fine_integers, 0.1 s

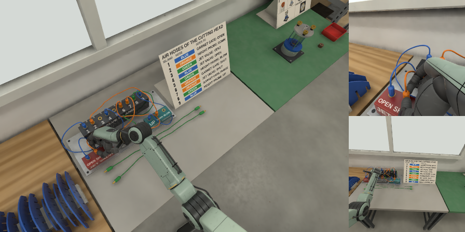R 770 270 55, -13 58 -81, 96 28 5, 1, tips 22 41 128, 25 69 131, 8 54 76, -13 52 67. Base. Camera 384 187 948, 36 -30 -88, -52 -85 7
77041,26978,5519,-15433,-21035,-5656,125,2218,4098,12848,2478,6874,13064,835,5392,7551,-1347,5163,6711,0,0,0

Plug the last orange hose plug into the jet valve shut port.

77024,27121,5147,-15424,-21028,-5636,0,2414,5795,12046,2759,5329,12211,833,5388,7614,-1348,5165,6705,2,0,3
